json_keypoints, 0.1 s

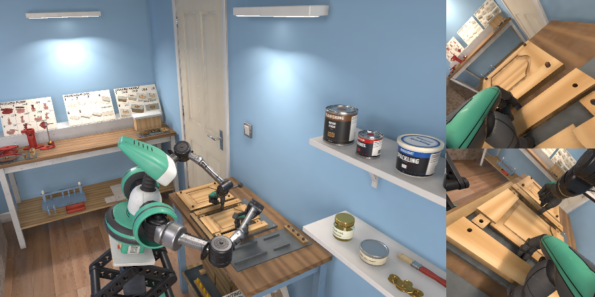R 529 -119 28, 2 -1 -100, -12 99 -1, 52, tips 15 13 124, 23 80 125, 6 80 126, -10 41 66, -21 39 60. L 501 146 29, -3 5 -100, 11 -99 -5, 34, tips 16 -12 125, 15 -80 125, 6 -44 74, -10 -40 66, -21 -40 59. Base. Camera -81 -1460 1089, 33 86 -38, 93 -37 -2
{"right": {"points": [526.5, -117.6, 148.2, 533.6, -154.2, 28.6, 524.9, -83.0, 27.8], "thumb": [15.1, 13.3, 124.4], "index": [23.5, 79.8, 125.3], "middle": [6.2, 80.1, 125.5], "ring": [-9.7, 40.7, 66.2], "little": [-20.9, 38.6, 59.8]}, "left": {"points": [504.7, 140.4, 148.5, 504.3, 118.9, 27.3, 498.5, 172.9, 30.0], "thumb": [15.5, -12.4, 124.8], "index": [14.7, -79.9, 125.1], "middle": [6.0, -43.6, 74.0], "ring": [-9.8, -40.3, 65.7], "little": [-21.4, -39.5, 59.0]}, "base": [0.0, 0.0, 0.000]}

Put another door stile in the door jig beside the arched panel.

{"right": {"points": [526.3, -117.5, 149.9, 533.3, -154.1, 30.3, 524.6, -83.0, 29.5], "thumb": [15.0, 13.6, 124.4], "index": [23.4, 80.1, 125.3], "middle": [6.1, 80.2, 125.5], "ring": [-9.7, 40.7, 66.4], "little": [-21.1, 39.0, 59.1]}, "left": {"points": [505.0, 140.1, 148.9, 504.3, 119.4, 27.7, 498.5, 172.7, 30.5], "thumb": [15.2, -13.1, 124.6], "index": [14.7, -80.5, 125.1], "middle": [6.0, -43.7, 73.7], "ring": [-9.8, -40.3, 65.8], "little": [-21.3, -39.5, 59.1]}, "base": [0.2, 0.0, 0.000]}
